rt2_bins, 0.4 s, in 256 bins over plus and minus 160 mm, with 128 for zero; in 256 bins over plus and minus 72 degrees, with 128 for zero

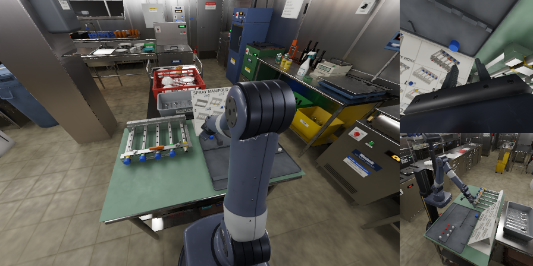R 569 -27 103, 57 -2 -82, -51 78 -37, 42. Base. Camera 21 135 656, 70 -16 -69, -22 -98 0

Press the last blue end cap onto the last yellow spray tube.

0 160 99 123 163 128 87 158 128 128 128
